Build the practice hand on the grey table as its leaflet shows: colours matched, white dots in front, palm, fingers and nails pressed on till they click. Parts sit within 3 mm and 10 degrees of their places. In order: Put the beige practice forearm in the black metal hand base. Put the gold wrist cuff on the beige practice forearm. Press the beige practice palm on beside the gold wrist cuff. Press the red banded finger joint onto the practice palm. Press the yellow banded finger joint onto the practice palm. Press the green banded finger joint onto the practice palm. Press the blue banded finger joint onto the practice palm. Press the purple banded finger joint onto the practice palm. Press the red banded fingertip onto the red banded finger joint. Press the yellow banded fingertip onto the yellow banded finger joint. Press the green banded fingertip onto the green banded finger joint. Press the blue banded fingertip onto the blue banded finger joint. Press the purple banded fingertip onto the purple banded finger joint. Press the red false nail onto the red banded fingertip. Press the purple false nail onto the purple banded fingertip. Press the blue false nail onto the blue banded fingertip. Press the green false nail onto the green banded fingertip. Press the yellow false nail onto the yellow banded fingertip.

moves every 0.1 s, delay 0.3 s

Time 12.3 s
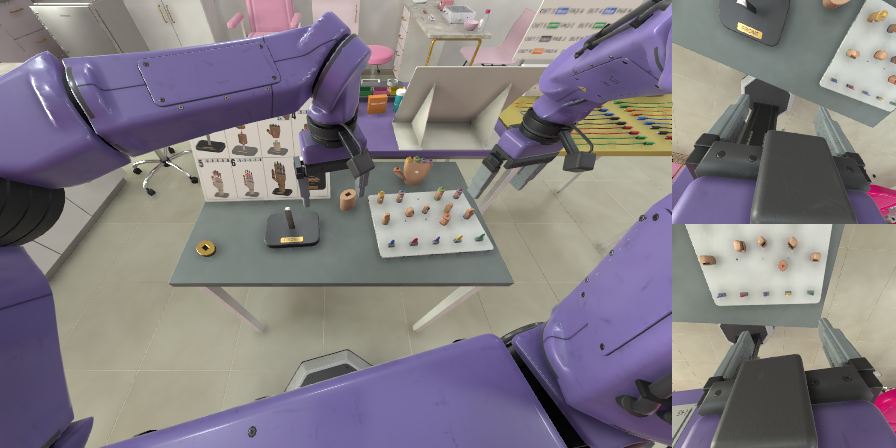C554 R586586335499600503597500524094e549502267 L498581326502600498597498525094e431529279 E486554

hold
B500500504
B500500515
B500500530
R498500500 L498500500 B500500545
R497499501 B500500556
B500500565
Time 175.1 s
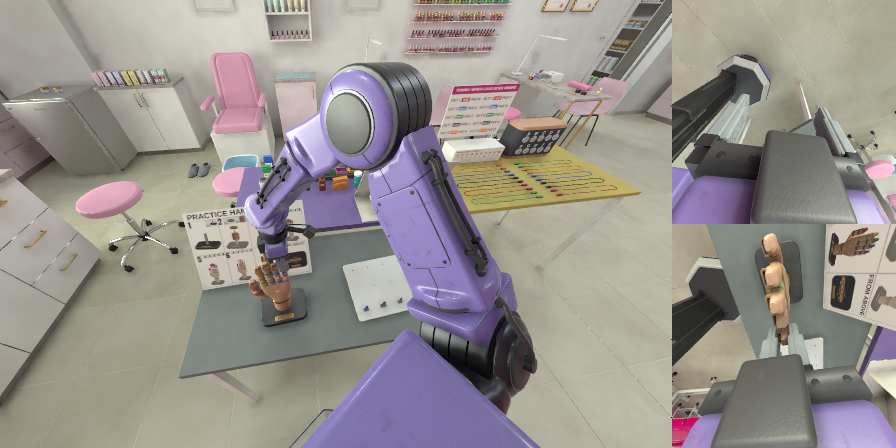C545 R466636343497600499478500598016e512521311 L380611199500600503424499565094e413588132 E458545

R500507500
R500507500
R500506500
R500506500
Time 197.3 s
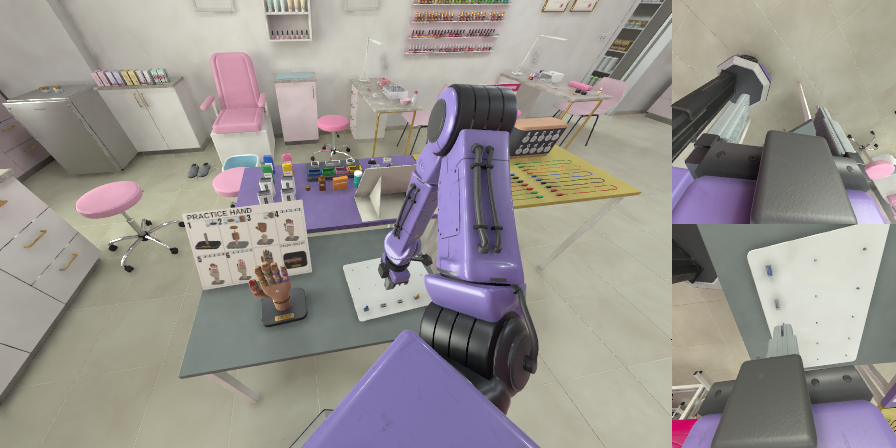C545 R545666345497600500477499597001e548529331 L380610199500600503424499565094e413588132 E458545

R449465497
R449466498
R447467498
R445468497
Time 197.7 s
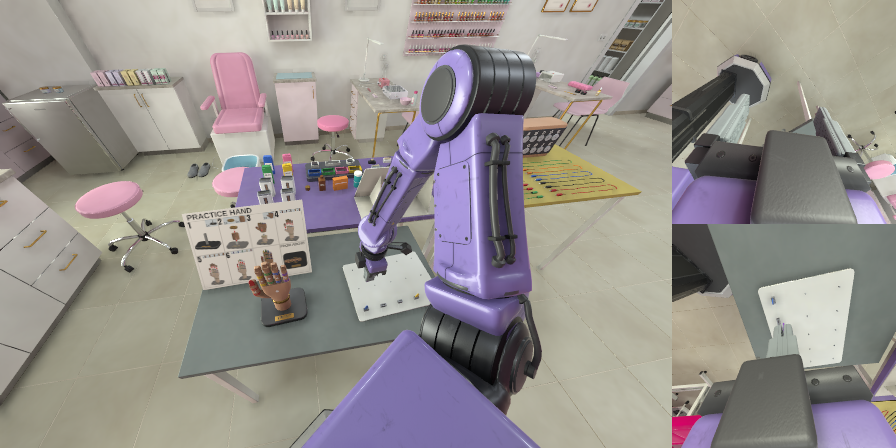C545 R527652344497600500477499597001e540519320 L380610199500600503424499565094e413588132 E458545

R444468497
R444468498
R445469499
R446471499
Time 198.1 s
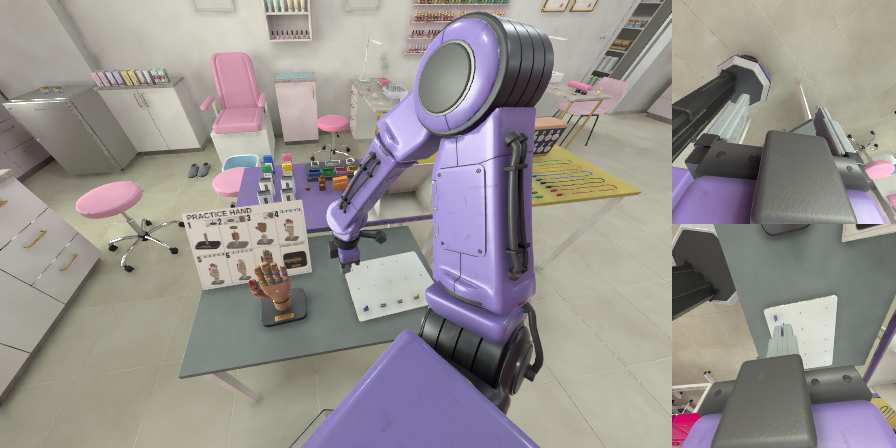C545 R508640343497600500477499597001e535514312 L380610199500600503424499565094e413588132 E458545

R448475499499501501500
R452478500
R458483500
R464487500500500500500
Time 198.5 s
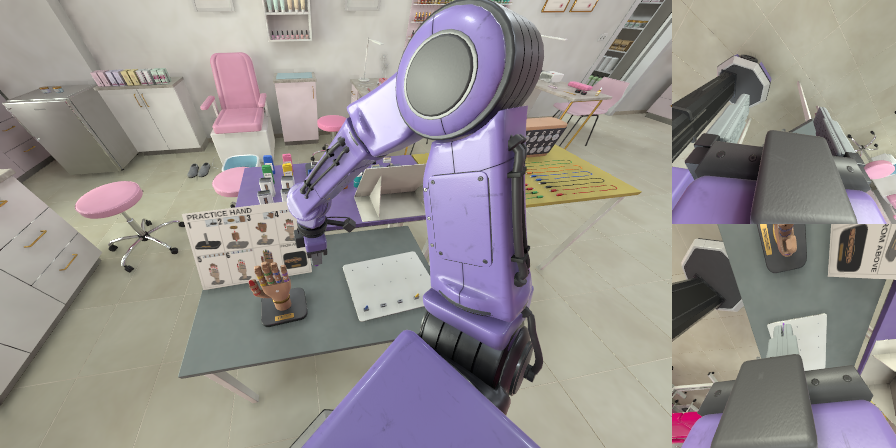C545 R488628342497600500477500597001e529512307 L380610199500600503424499565094e413588132 E458545

R472494499
R479500499
R487506499
R494509500
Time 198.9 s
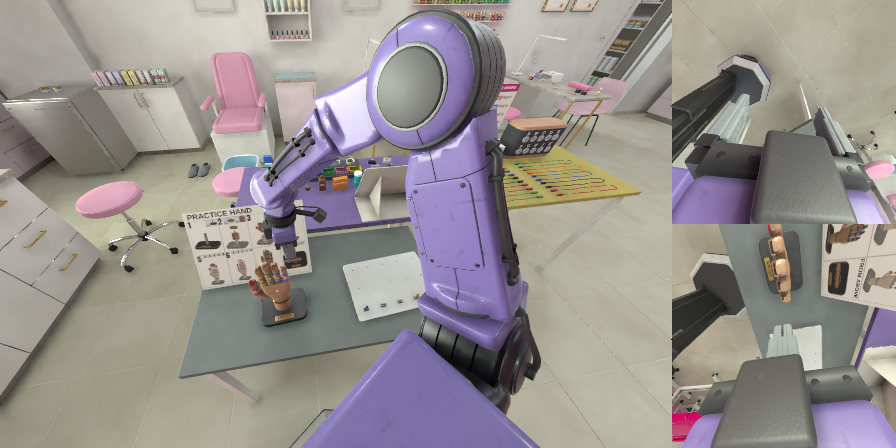C545 R472621342497600499478500598001e522513305 L380610199500600503424499565094e413588132 E458545

R499511500
R501511500
R501509500
R500506500
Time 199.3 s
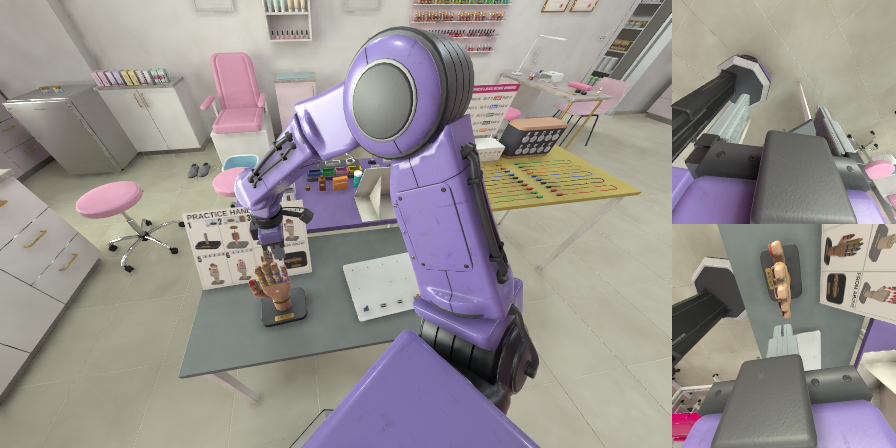C545 R466622342497600499478500598001e518516306 L380610199500600503424499565094e413588132 E458545

R500503500
hold
hold
hold
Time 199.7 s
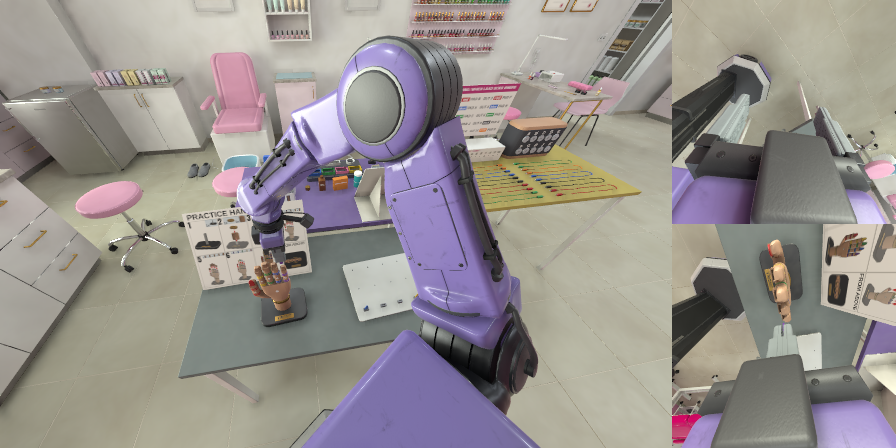C545 R466626342497600499478500598001e516517307 L380610199500600503424499565094e413588132 E458545

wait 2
R500501499
R501503499
R501505499
R501506500
R500506500
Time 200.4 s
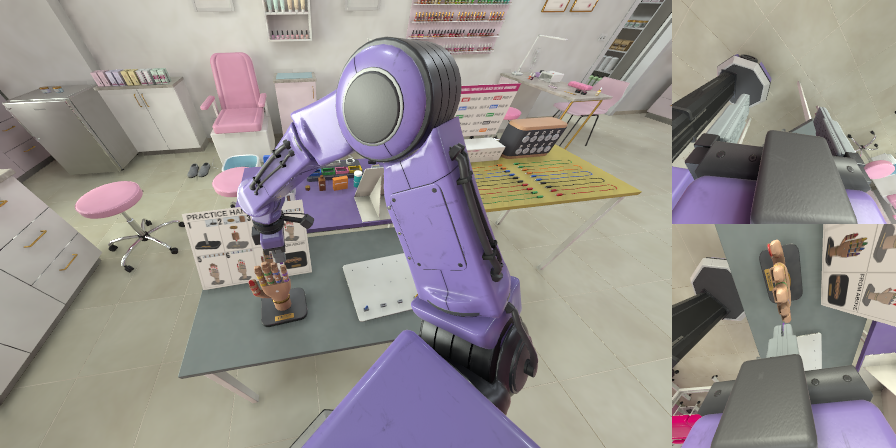C545 R466626342497600499478500598001e516517307 L380610199500600503424499565094e413588132 E458545

R500506500
R500506500
R501506500
R501506500
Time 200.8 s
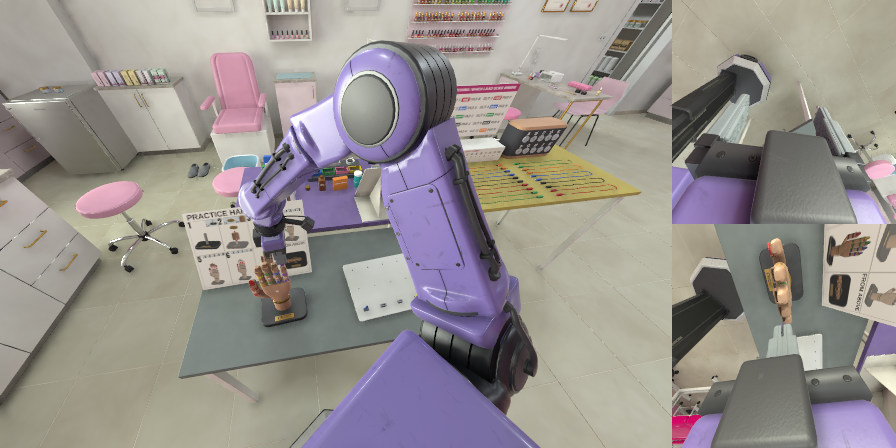C545 R466628341497600499478500598001e515518308 L380610199500600503424499565094e413588132 E458545

R500506500
R500506500
R500506500
R500505500
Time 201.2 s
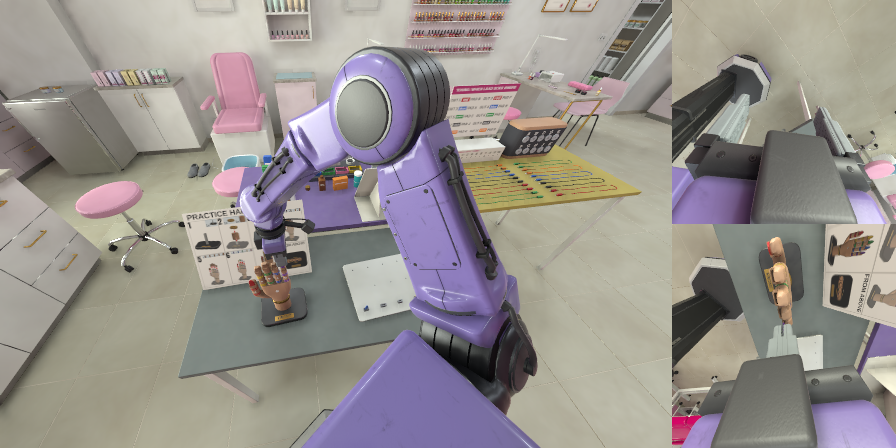C545 R466630341497600499478500598001e515518308 L380610199500600503424499565094e413588132 E458545

R500505500
R500505500
R500506500
R500506500
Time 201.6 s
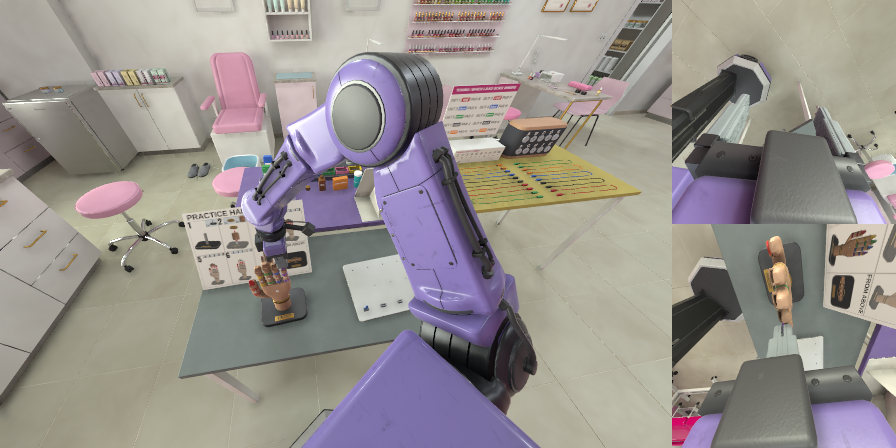C545 R466633341497600499478500598001e514519309 L380610199500600503424499565094e413588132 E458545

R501506500
R501506500
hold
R501505500
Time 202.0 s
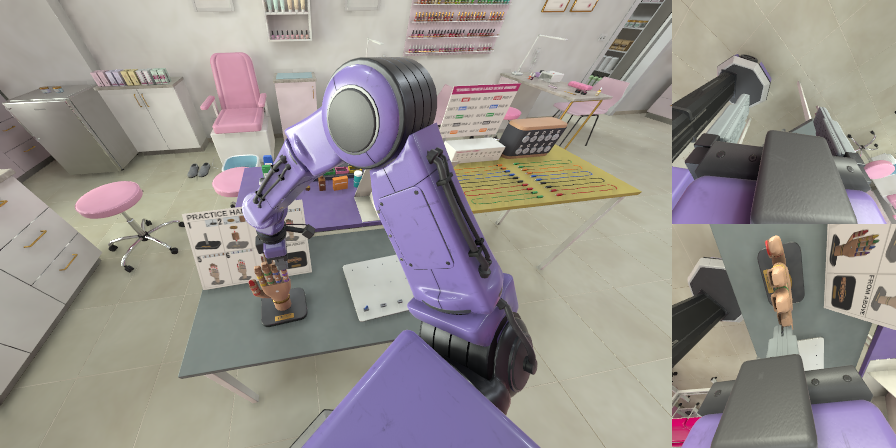C545 R466634341497600499478500598001e513520310 L380610199500600503424499565094e413588132 E458545

R501504500
R501503500
R500501500
hold
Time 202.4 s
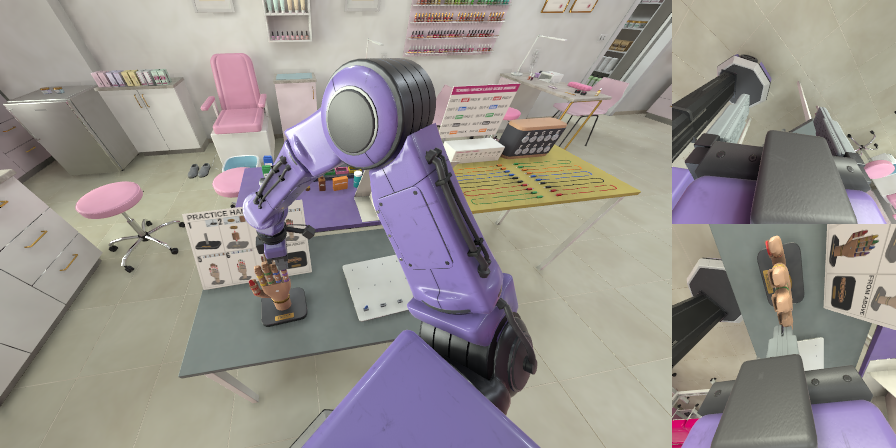C545 R466635342497600500478499598001e512520310 L380611199500600503424498565094e413588133 E458545

hold
hold
R501501500500500500518
hold
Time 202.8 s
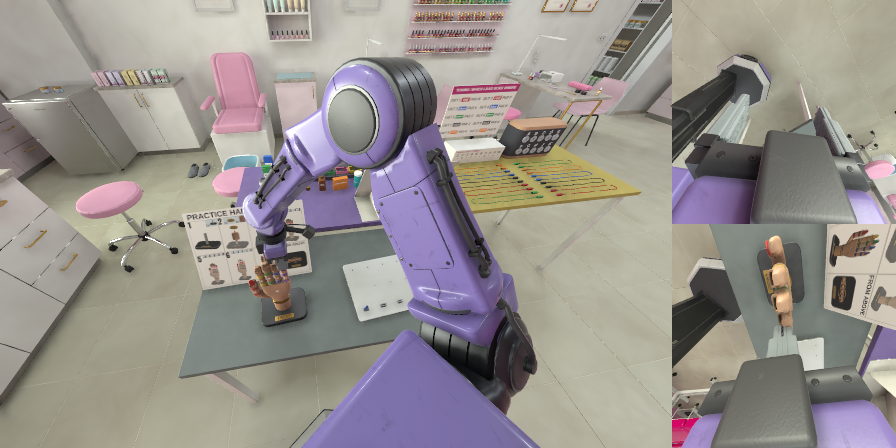C545 R466634341497600500478500598001e513520310 L380610199500600503424499565094e413588132 E458545

hold
R500500500
hold
hold
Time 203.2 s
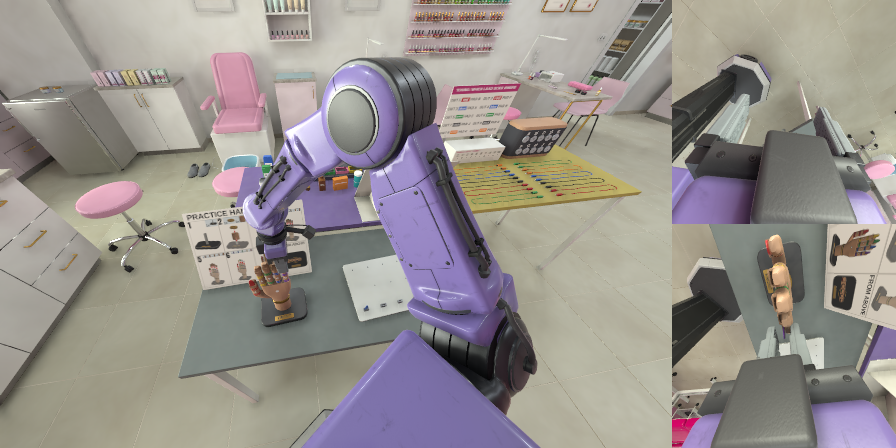C545 R466635341497600500478500598019e513520310 L380610199500600503424499565094e413588132 E458545

R500493500
R501482500
R507473500
R516470499
R529484498
R542507497
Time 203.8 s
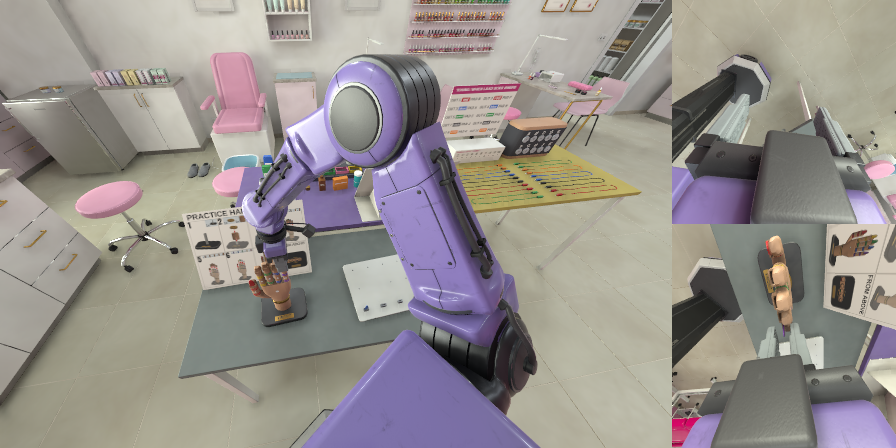C545 R466632341497600500478500598019e514519309 L380610199501600503424499565094e413588132 E458545

R551529497
R553539497
R552543498
R550544498
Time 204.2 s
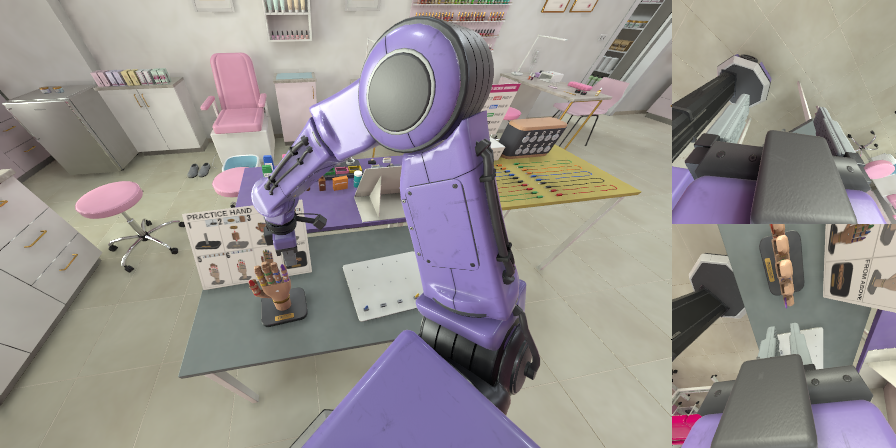C545 R475626341497600500478499598019e522514307 L380610199501600503424499565094e413588133 E458545

R549544497500499500500
R549544497
R547545497
R546547497
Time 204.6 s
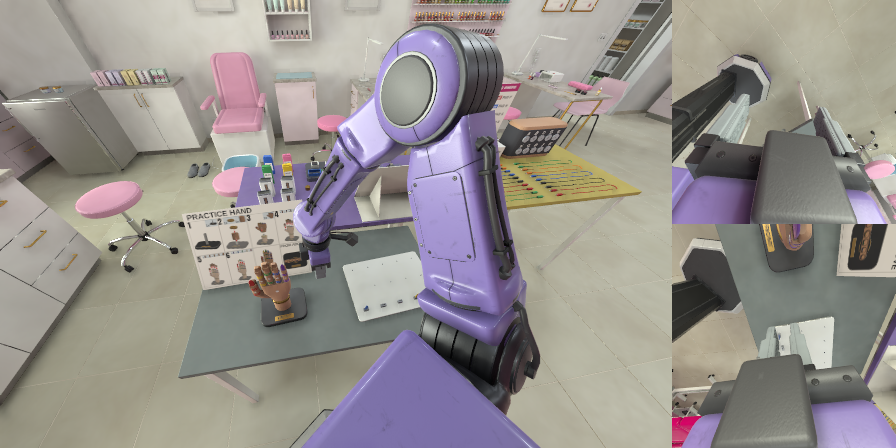C545 R494642340497600499478500598019e526516312 L380610199501600503424499565094e413588132 E458545

R543547497
R541545497
R536540497
R530536498
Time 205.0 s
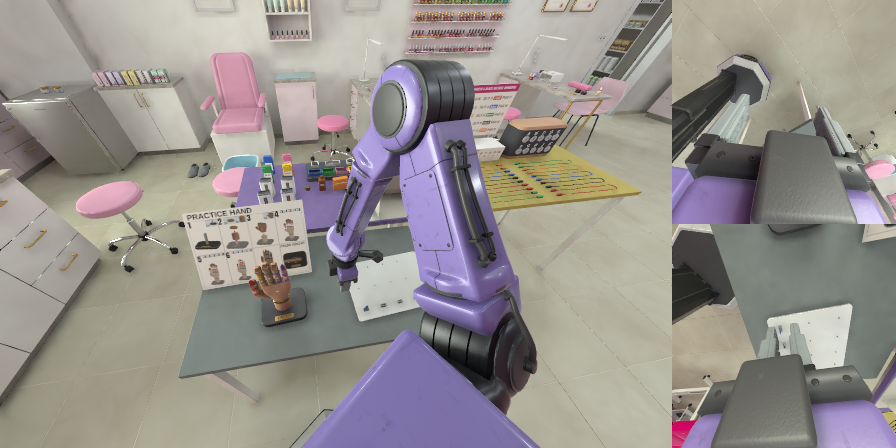C545 R512658339496600499477500597019e526524323 L380610199500600503424498565094e413588132 E458545

R524531498
R518527499
R512522499
R507516499
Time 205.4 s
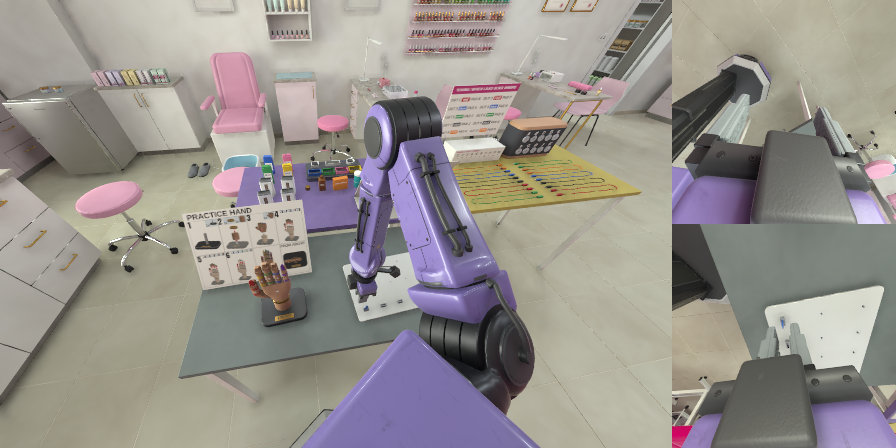C545 R525674338496600499477500597019e525536333 L380610199500600503424498565094e413588132 E458545

R504510499
R502505500
hold
hold
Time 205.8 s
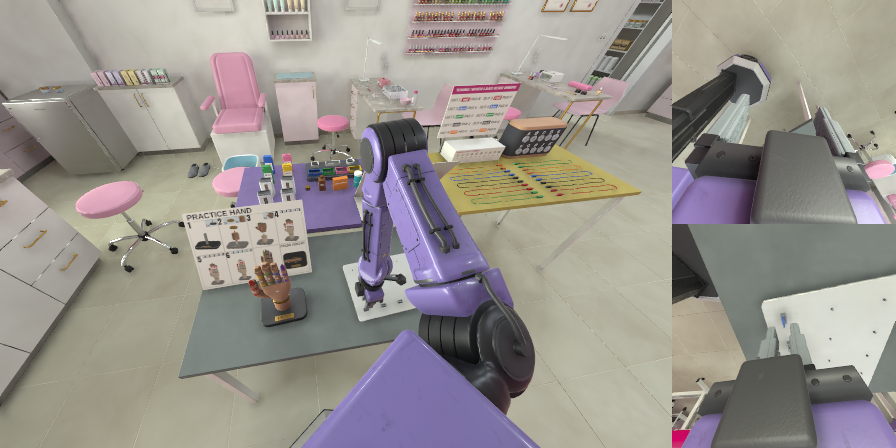C545 R531683337497600499477500597019e525545337 L380610199500600503424499565094e413588132 E458545

hold
R501505500
R501511500
R501515500
R501514501
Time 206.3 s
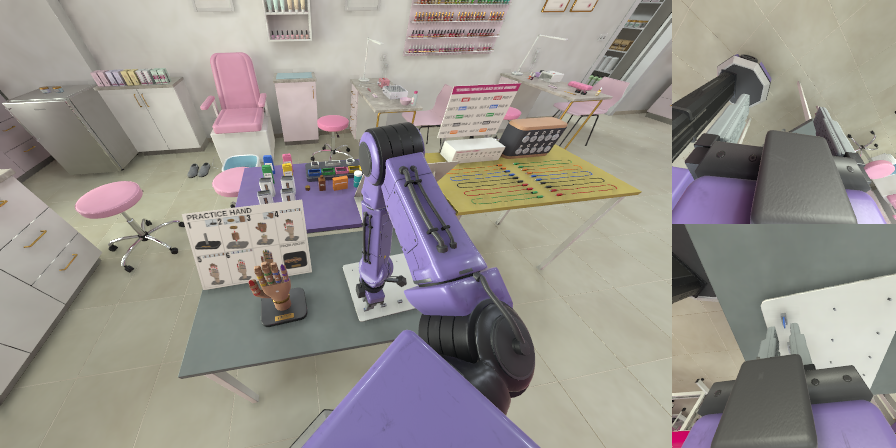C545 R531684338497600499477500597019e525546338 L380610199500600503424499565094e413588132 E458545

R501510501
R501507500
R500504500
hold
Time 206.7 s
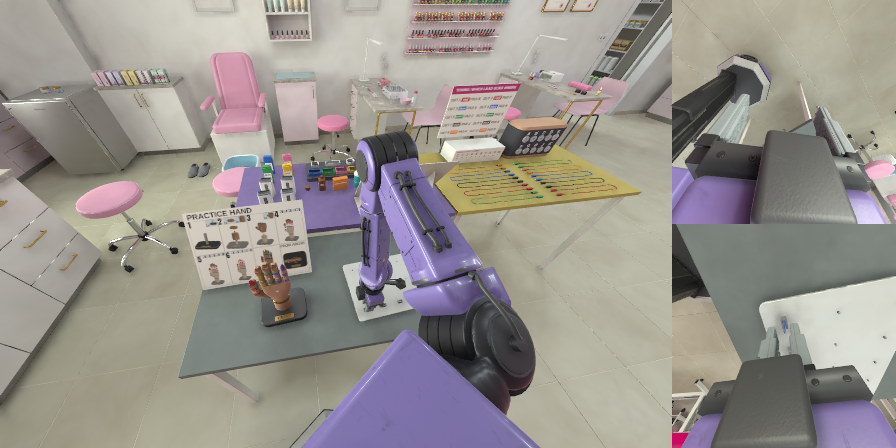C545 R531689338497600499477500597019e524551340 L380610199500600503424499565094e413588132 E458545

R500501500
hold
hold
hold
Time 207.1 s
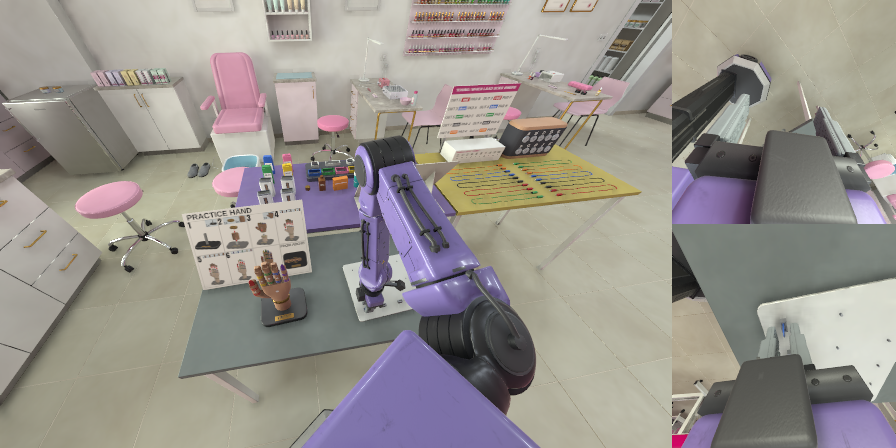C545 R532691338497600499477500597019e523553340 L380610199500600503424499565094e413588132 E458545

hold
R500500499500500500481
hold
R500500500
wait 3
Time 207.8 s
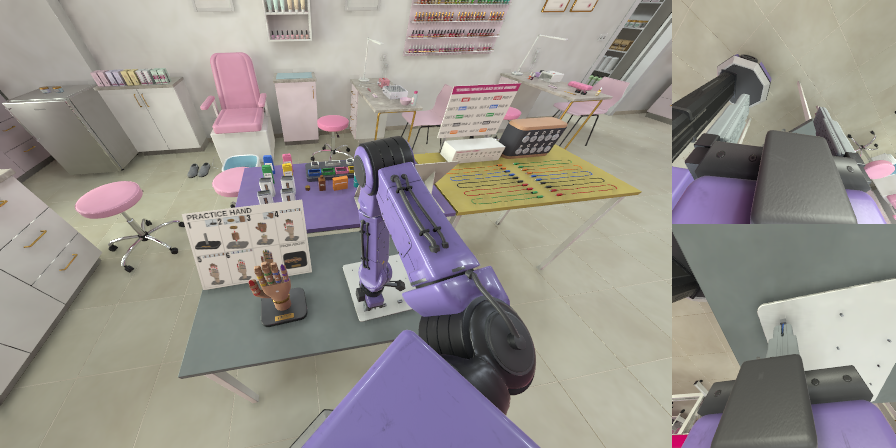C545 R532691338497600500477500597001e523553340 L380610199500600503424499565094e413588132 E458545

R500494500
R500483499
R494469499
R485456500
R474450500
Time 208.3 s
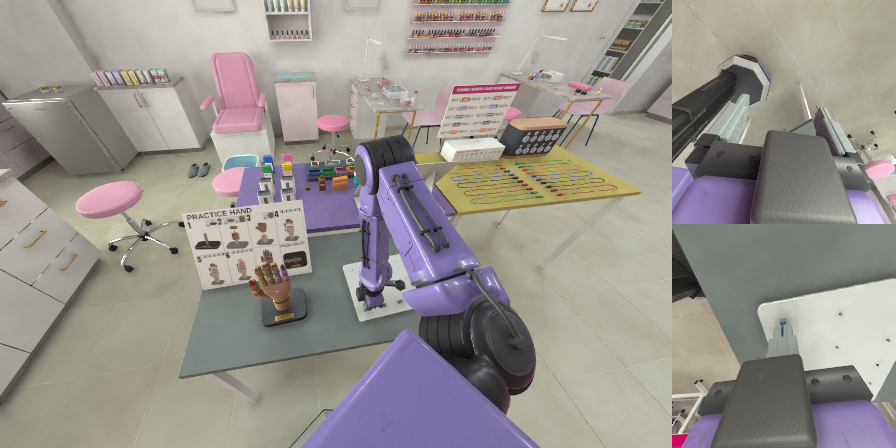C545 R532690338497600499477500597001e523553340 L380610199500600503424499565094e413588132 E458545

R465448500
R460450501
R457451502
R457452502e501466466
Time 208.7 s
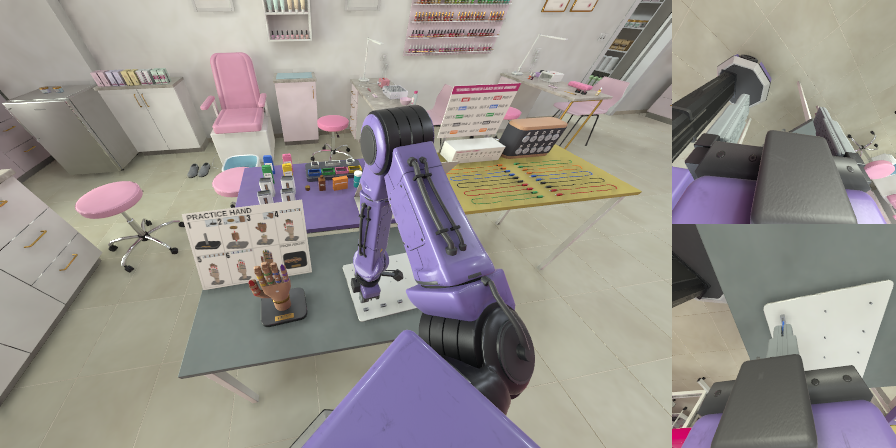C545 R525674338496600500477500597001e525538334 L380610199500600503424499565094e413588132 E458545

R456452502e502470467
R455453502
R453453503
R452454503
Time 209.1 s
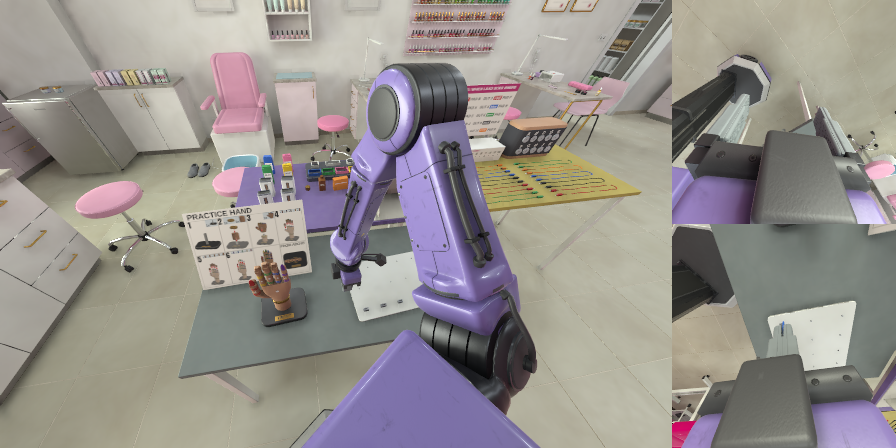C545 R510656338497600500477499597001e525523321 L380610199500600503424499565094e413588132 E458545

R450455503
R450456503
R450458502
R452462501499501500500
